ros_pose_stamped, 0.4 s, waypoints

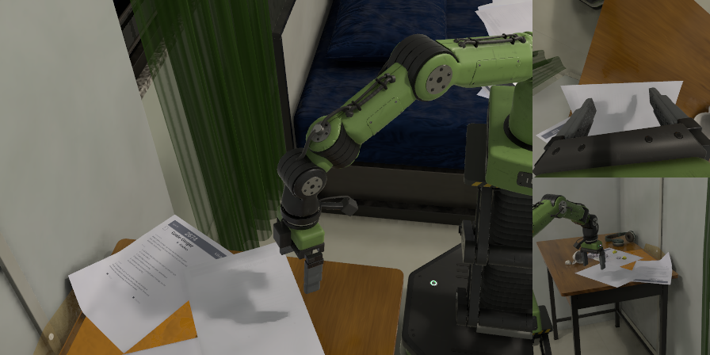R 389 -428 834, 6 -9 -99, 79 61 -1, 94. Camera 1195 -177 1832, -70 -25 -67, -24 97 -11
pose: {position: {x: 0.3891, y: -0.4276, z: 0.8339}, orientation: {x: 0.442, y: 0.895, z: -0.027, w: 0.048}}
gripper: {position: 0.0940}

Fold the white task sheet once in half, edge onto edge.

pose: {position: {x: 0.4027, y: -0.4494, z: 0.7845}, orientation: {x: 0.500, y: 0.864, z: -0.035, w: 0.059}}
